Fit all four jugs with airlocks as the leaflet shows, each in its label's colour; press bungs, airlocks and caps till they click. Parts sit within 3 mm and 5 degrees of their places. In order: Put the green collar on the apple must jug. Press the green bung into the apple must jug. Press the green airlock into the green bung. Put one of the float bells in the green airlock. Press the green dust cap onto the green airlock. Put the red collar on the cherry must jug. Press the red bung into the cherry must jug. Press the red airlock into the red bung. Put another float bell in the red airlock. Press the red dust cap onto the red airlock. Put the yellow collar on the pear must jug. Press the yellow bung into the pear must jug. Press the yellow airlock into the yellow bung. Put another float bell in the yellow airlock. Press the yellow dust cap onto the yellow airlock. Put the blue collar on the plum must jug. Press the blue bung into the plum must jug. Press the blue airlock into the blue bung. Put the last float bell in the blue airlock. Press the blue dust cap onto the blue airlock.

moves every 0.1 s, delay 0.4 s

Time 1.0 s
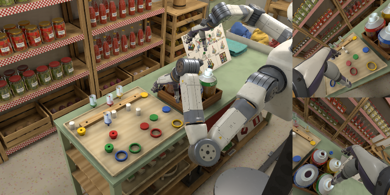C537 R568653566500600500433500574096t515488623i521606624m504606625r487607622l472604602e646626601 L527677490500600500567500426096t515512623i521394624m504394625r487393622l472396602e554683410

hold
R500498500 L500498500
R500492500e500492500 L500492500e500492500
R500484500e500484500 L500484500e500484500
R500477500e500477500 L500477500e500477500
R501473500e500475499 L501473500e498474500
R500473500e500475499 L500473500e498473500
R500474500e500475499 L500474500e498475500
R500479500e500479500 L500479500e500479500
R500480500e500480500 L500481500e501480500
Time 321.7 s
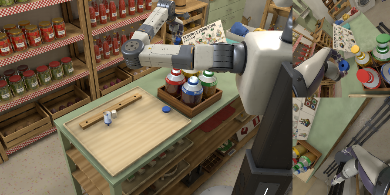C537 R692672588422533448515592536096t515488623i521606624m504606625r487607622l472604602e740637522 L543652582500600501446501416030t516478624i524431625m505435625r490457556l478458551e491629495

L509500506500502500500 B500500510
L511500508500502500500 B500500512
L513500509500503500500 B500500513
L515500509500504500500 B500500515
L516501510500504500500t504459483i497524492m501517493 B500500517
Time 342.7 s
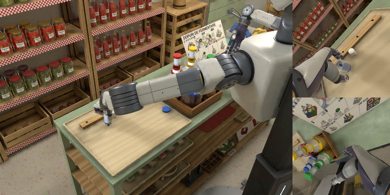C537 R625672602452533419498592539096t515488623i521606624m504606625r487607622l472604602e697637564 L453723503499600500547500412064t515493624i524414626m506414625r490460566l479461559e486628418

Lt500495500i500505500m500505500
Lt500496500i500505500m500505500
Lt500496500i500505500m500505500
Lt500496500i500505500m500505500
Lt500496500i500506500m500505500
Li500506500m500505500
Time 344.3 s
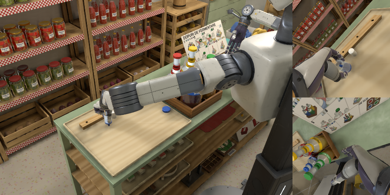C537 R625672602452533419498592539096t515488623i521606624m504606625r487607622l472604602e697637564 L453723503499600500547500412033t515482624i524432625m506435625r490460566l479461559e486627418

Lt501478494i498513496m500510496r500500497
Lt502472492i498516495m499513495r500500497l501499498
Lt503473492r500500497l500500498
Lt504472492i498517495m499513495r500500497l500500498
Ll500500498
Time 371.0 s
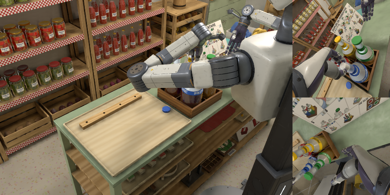C537 R625672602452533419498592539096t515488623i521606624m504606625r487607622l472604602e697637564 L565665544501600500504500400017t516472625i524438626m506441626r490458556l478458551e498648481

Lt500495499i499504499m500501500
Lt501500500i500499500m500501500
Lt500502500i500498500m500498500
Lt500504500i500496500m500496500
Lt500510499i500489499m500485499r500501502l500501501
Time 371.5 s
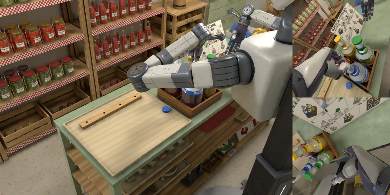C537 R625672602452533419498592539096t515488623i521606624m504606625r487607622l472604602e697637564 L565665544501600500504500400018t516472625i524438626m506441626r490458556l478458551e498648481

Lt500520499i500478499m500477499r500501504l500502504
Lt500514500i500482500l500501503
Lt499508500i500490500m500488500r500501507l501501505
Ll501501504
Lr500501505l501501504
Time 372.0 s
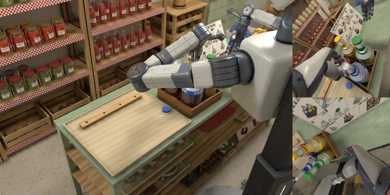C537 R625672602452533419498592539096t515488623i521606624m504606625r487607622l472604602e697636564 L565665544501600500504500400033t516479624i524430626m506432625r490458557l478459552e498648481

hold
hold
Ll500500501
hold
hold
L499495499
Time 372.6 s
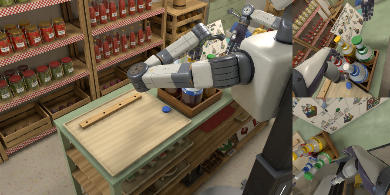C537 R625672602452533419498592539096t515488623i521606624m504606625r487607622l472604602e697637564 L565665544501600500504500400060t515491624i524416626m506416625r490460566l479461559e498648481

L498488499
L496482499500498500500
L491480498500496500500
L480484496500492499500
L468491493501488498500
L460498490501484498500
L457503488500482498500
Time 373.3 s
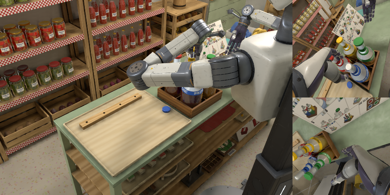C537 R625672602452533419498592539096t515488623i521606624m504606625r487607622l472604602e697637564 L564660544502600500505500400060t515490624i524416626m506416625r490460566l479461560e497646482

L458509488500482498500
L462516490500483499500
L468526490500485500500
L473535490500486500500
L477542490500488499500e497505467
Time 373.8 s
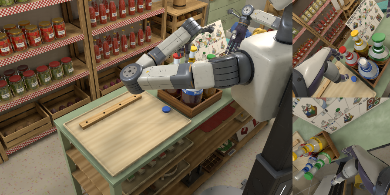C537 R625672602452533419498592539096t515488623i521606624m504606625r487607622l472604602e697637564 L546658540505600502529500404060t515490624i524416626m506416625r490460566l479461560e491644471

L481543492501490500500
L488544495501493500500
L494546498500496500500
L498549499
L501548500
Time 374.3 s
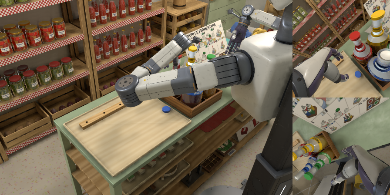C537 R625672602452533419498592539096t515488623i521606624m504606625r487607622l472604602e697637564 L532673536506600503552500414060t515490624i524416626m506416625r490460566l479461560e488646454

L502548499
L502547499e506514495
L501547500
L500547501
L500542500
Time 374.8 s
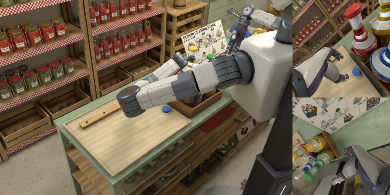C537 R625672602452533419498592539096t515488623i521606624m504606625r487607622l472604602e697637564 L529697535506600503556500417060t515490624i524416626m506416625r490460566l479461560e489652446

L501535500
L501526500
L501519500
L501511500
hold
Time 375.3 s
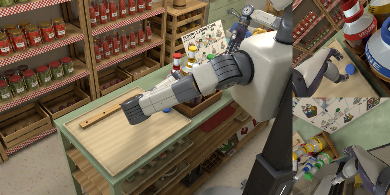C537 R625672602452533419498592539096t515488623i521606624m504606625r487607622l472604602e697637564 L530720535506600503556500417060t515490624i524416626m506416625r490460566l479461560e493660444

hold
hold
hold
L500502500
L499506501
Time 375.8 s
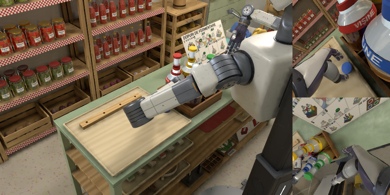C537 R625672602452533419498592539096t515488623i521606624m504606625r487607622l472604602e697637564 L530727535505600503556500417060t515490624i524416626m506416625r490460566l479461560e495664444

L499510501
L500512500
L500512500
L500510500e501501502
L500508500
L500506500
hold
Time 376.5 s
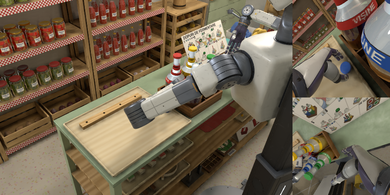C537 R625672602452533419498592539096t515488623i521606624m504606625r487607622l472604602e697637564 L530731535505600503556500417060t515490624i524416626m506416625r490460566l479461560e496665444

hold
hold
Lt500495500i500504500m500505500
hold
Lt500495500i500505500m500505500
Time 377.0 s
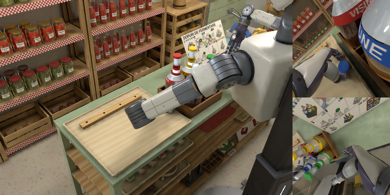C537 R625672602452533419498592539096t515488623i521606624m504606625r487607622l472604602e697637564 L530734535505600503556500417060t515490624i524416626m506416625r490460566l479461560e497666444

Lt500496500i500505500m500505500
Lt500496500i500505500m500505500
Lt500496500i500506500m500505500
Lt500496500i500506500m500505500
Lt500501500i500506500m500505500
Lt501500500i500502500m500501500
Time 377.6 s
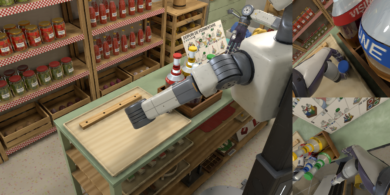C537 R625672602452533419498592539096t515488623i521606624m504606625r487607622l472604602e697637564 L530734535505600504556500417047t515485624i524422626m506423625r490460566l479461560e497666444

Lt501485497i499507498m500505498r500500499l500500499
Lt502470493i498512497m500510496r500500497l501500497
Lt503461488i498518495m499516494
Lt504464489r500500497
Lt504464488i497521494m499518494r500500497l501500497
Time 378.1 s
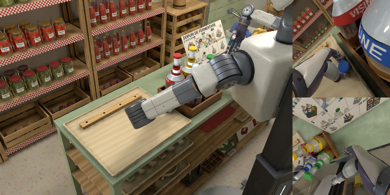C537 R625672602452533419498592539096t515488623i521606624m504606625r487607622l472604602e697637564 L530734535505600504556500417043t515485624i524428626m506427625r490460566l479461560e497666444

hold
L500499500r500500497
L500494500t504467490i498519495m501515495r500499497l500500498
L500487500t503474493i498516496m501512496l500500498
L500478500r500499497
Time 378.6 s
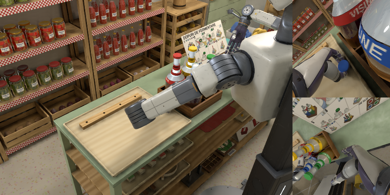C537 R625672602452533419498592539096t515488623i521606624m504606625r487607622l472604602e697637564 L530734535505600504556500417038t514481624i524427625m505429625r490460562l479461556e497666444

L500471500l500499499
L500461500m500512496r500499498l500499499
L500453500
L499449499e489480502
L499450499500500500500t503470492i498517496m500513496r500499499l500499499
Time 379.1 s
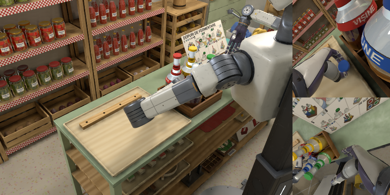C537 R625672602452533419498592539096t515488623i521606624m504606625r487607622l472604602e697637564 L530728535505600504556500417038t515481624i524427626m506429625r490459558l479461553e496664444

L499451499t503467490i498519495m500515495
L499453500t503463488i498521494m500517494r500499499
L499452500t503466490i497519495m500515495l500499500
L501452500t503465489i497520495m499516494e493482510
L503451500500502500500t503472493i497516496m499512496r499499499l500499500
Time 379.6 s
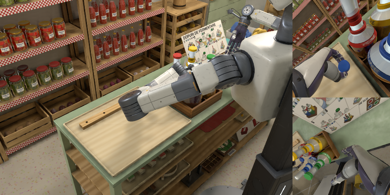C537 R625672602452533419498592539096t515488623i521606624m504606625r487607622l472604602e697637564 L530704535505600504556500417038t515481624i524427626m506429625r490458556l478459551e491656444

L505452501500504500500
L510453504499508500500t503473493i498515496r500499500
L515455507499512500500
L520460509500514501500t503473493
L524466508500515501500
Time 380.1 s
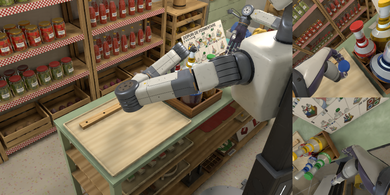C537 R625672602452533419498592539096t515488623i521606624m504606625r487607622l472604602e697636564 L530680534505600504555501416038t514481624i524427626m506429625r490457556l478458551e488648448

L531475506500517500500
L537484505500518499500
L541491505500518499500t504472492i497516496
L541494506500517499500
L539499510500515499500
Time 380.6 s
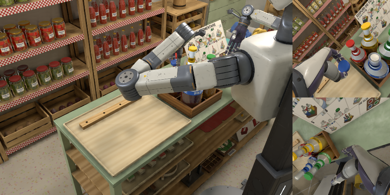C537 R625672602452533419498592539096t515488623i521606624m504606625r487607622l472604602e697637564 L540659537505600503535501406038t514481624i525428625m506429625r490456556l478458551e488643460

L534504513500511499500e512504528
L524511512501506499500
L513516508
L505519503t502470492i498517496m500513496
L503516501500500500500
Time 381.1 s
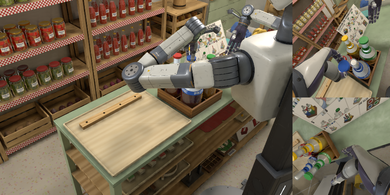C537 R625672602452533419498592539096t515488623i521606624m504606625r487607622l472604602e697636564 L559656540506600501507500400038t515481624i524427625m506429625r490456556l478458551e493644475

L502510500
hold
hold
Lt502474493i498516496m500511496
L499500500
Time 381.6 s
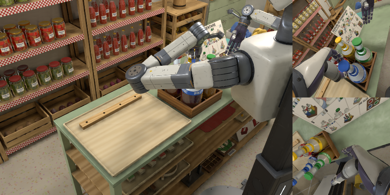C537 R625672602452534419498592539096t515488623i521606624m504606625r487607622l472604602e697637564 L565664543507600501504501400038t515481624i524427626m506429625r490456556l478458551e496648479

hold
hold
hold
hold
L500500501501500499500
L499501502502500499500
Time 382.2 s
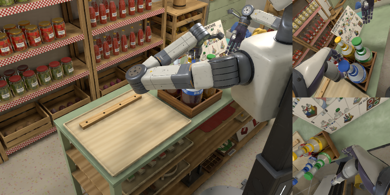C537 R625672602452533419498592539096t515488623i521606624m504606625r487607622l472604602e697637564 L565664543507600501504501400038t515481624i524427626m505429625r490456556l478458551e496649479

L499502501
L499503500
L500503500
L500503500
L500503500t501473493
L500503500
L500503500
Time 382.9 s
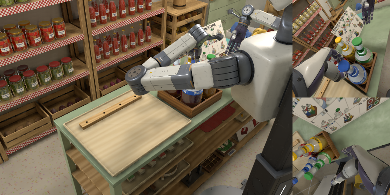C537 R625672602452533419498592539096t515488623i521606624m504606625r487607622l472604602e697637564 L565665544508600503504503400038t515481624i524427626m505429625r490456556l478458551e496649477

L500503500
hold
hold
hold
L500501500
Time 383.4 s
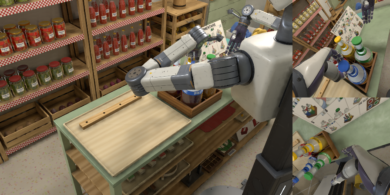C537 R625672602452533419498592539096t515488623i521606624m504606625r487607622l472604602e697637564 L565666544508600503504503400038t514481624i524427626m505429625r490456556l478458551e496650477

hold
L500502500
L500502500
L500503500
hold
L500503500
L500504500t503470492i498517496m501513496
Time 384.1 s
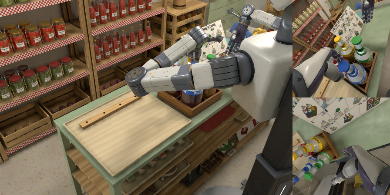C537 R625672602452533419498592539096t515488623i521606624m504606625r487607622l472604602e697637564 L565667544508600503504503400038t514481624i524427626m505429625r490456556l478458551e496651476

L500504500t503467490i498519495m501515495
L500505500t504463487i498521494m500516494
L500506500
L500506500
L500507500t504464488
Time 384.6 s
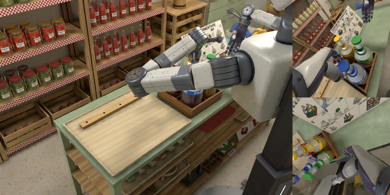C537 R625672602452534419498592539096t515488623i521606624m504606625r487607622l472604602e697637564 L565668544508600503504503400038t514481624i524427626m506429625r490456556l478458551e496651476

L500507500
L500508500
L500509500
hold
L500509499
hold
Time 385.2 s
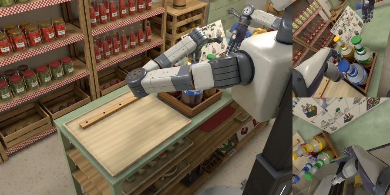C537 R625672602452534419498592539096t515488623i521606624m504606625r487607622l472604602e697637564 L565668544508600504504503400037t514480624i525428625m506429625r490456556l478458551e496651476

Lt506464488
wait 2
L500507500
L500506500
L500505500
L500504500
L500503500
L500501500
L500500500
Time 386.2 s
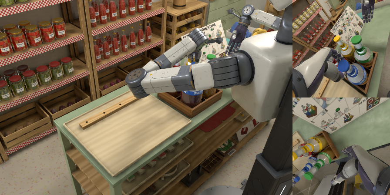C537 R625672602452534419498592539096t515488623i521606624m504606625r487607622l472604602e697637564 L565668544508600504504504400037t514480624i525428625m506429625r490456556l478458551e496652475

L500499501t507464488i496522494
L500498501500500500500
L500498500
hold
L500498500
L501497500
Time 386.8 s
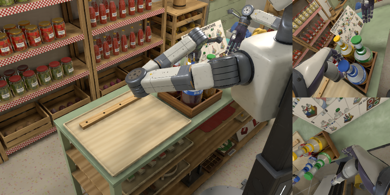C537 R625672602452533419498592539096t515488623i521606624m504606625r487607622l472604602e697637564 L565668544508600503504503400037t513480624i525428625m506429625r490456556l478458551e496651476

hold
L500497499
hold
Lt504463487m500514495
hold
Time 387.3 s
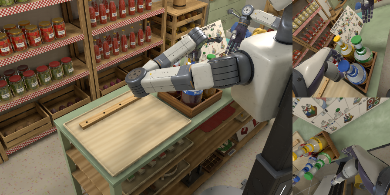C537 R625672602452533419498592539096t515488623i521606624m504606625r487607622l472604602e697637564 L565668544508600503504503400037t515480624i524427626m506430625r490456556l478458551e496651476

hold
L500500500
hold
hold
L500499500t503464487
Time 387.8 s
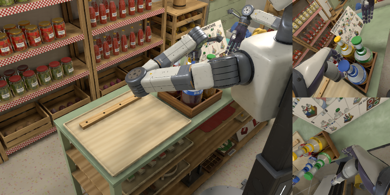C537 R625672602452533419498592539096t515488623i521606624m504606625r487607622l472604602e697637564 L565667544508600503504503400037t516481624i523427626m505430625r490456556l478458551e496651476

L500498500
L500496500500500499500
L500495500500500497500
L499495500501500495500t502464487
L498495500501500493500
L498496499501500493500
L499497500500500495500
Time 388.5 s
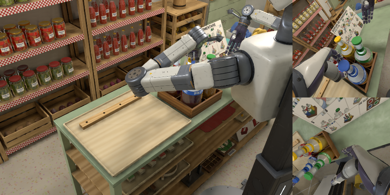C537 R625672602452533419498592539096t515488623i521606624m504606625r487607622l472604602e697637564 L565666544508600503504503400037t516480624i523427626m505430625r490456556l478458551e496651476

L500499500500500497500
hold
hold
L500499500
hold
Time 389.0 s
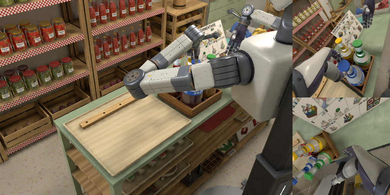C537 R625672602452533419498592539096t515488623i521606624m504606625r487607622l472604602e697637564 L564664544518598504504503400037t515480624i523427626m505430625r490456556l478458551e494651472

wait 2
L500501500
hold
L500502500
L499502500t502464488
L499503501
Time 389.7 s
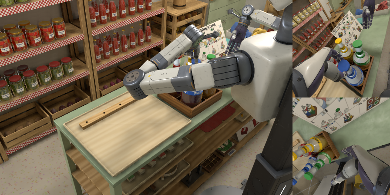C537 R625672602452533419498592539096t515488623i521606624m504606625r487607622l472604602e697637564 L564664544519598504504503400037t515480624i523427626m505430625r490456556l478458551e494651472

L499503501
L500503500
L500503499t504467490i498520495m501513496
L501503499t504475493i498516496m501510497
L501503500
